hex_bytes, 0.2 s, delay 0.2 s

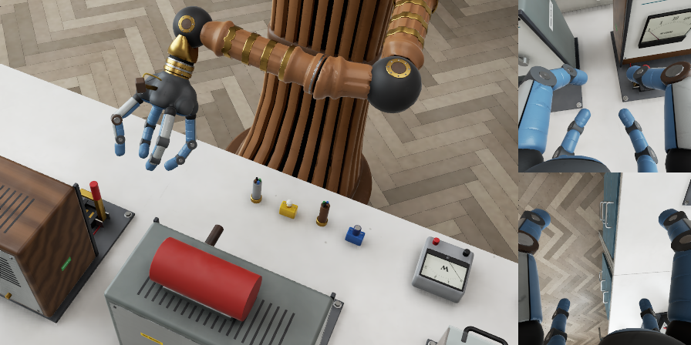R -503 887 1388, -6 99 -14, -92 -11 -37, 195, tips 0 -110 179, 109 0 179, 0 109 179, -109 0 179. L -183 993 828, -32 72 -62, -90 -43 -3, 86, tips 0 57 179, 48 0 179, 0 -48 179, -48 0 179. Camera 2119, 4 78 62, 100 -5 0

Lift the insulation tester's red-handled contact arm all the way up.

8008008008008008000008008008008008008008008008008008008006A690889A8059006F5AB98007AA80A84B8008158007B48157B4800815
